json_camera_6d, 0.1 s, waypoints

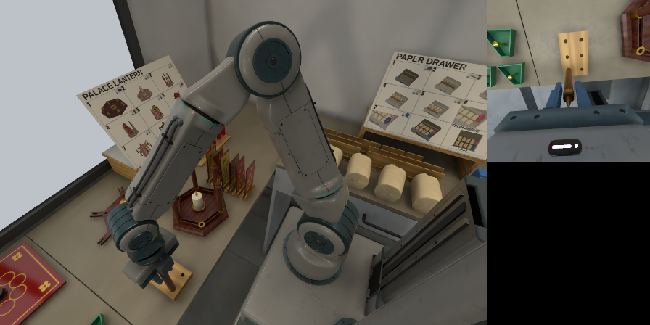R -199 272 555, -1 72 70, 49 -60 63, 26. Base. Camera 1525, 1 -72 -70
{"arm": {"position": [-0.199, 0.272, 0.555], "rotation": [-0.870, -0.352, 0.345, 0.493, -0.601, 0.629], "gripper": 0.026}, "base": [0.000, 0.000, 0.000]}

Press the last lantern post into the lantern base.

{"arm": {"position": [-0.199, 0.272, 0.556], "rotation": [-0.871, -0.348, 0.346, 0.490, -0.604, 0.629], "gripper": 0.026}, "base": [0.000, 0.000, 0.000]}
